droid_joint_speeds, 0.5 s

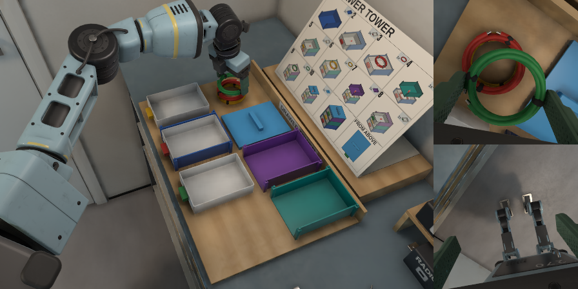R joints 148 3 -65 85 -62 115 -85, 364 34 1188, 0 0 -100, 0 -100 0, 110. L joints 56 105 -40 61 105 -74 20, 310 822 929, 9 16 -98, 84 -54 -1, 89. Torso joints 356. Camera 466 34 1644, -16 61 -78, 97 25 0

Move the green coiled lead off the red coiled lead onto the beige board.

[0.00, 0.00, 0.00, -0.01, 0.00, 0.00, 0.00, 0.00, 0.03, 0.32, 0.00, 1.06, -0.04, 0.15, 0.88, 0.28, 0.000]
